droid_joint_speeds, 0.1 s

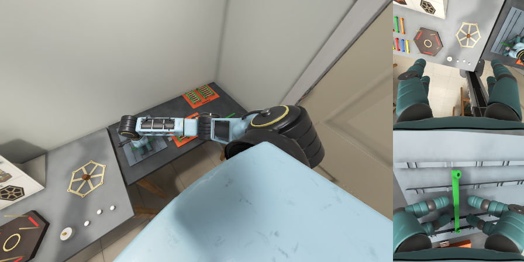R joints 39 16 -53 79 28 -87 59, 527 -97 812, 20 -5 -98, 95 -24 21, 26, tips 19 -21 109, 19 21 109, -19 21 109, -19 -21 109. L joints 97 40 -70 76 -90 115 -53, 533 250 1180, 0 0 -100, 0 -100 0, 112, tips 19 66 131, 19 -66 131, -19 -66 131, -19 66 131. Torso joints 745. Base. Head -47 57. Camera 102 -51 1432, 38 -40 -84, -73 -69 0

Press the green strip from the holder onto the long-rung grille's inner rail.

[-0.03, 0.03, 0.00, 0.04, -0.02, 0.03, 0.02, 0.77, 0.000, 0.000, 0.000, 0.000, 0.000, 0.000, 0.000, 0.000, 0.000, 0.000, 0.000, 0.000, 0.00, 0.00, 0.00, 0.00, 0.00, 0.00, 0.00, 0.00, 0.000, 0.000, 0.000, 0.000, 0.000, 0.000, 0.000, 0.000, 0.000, 0.000, 0.000, 0.000, 0.000, 0.000, 0.000, 0.00, 0.00, 0.00]
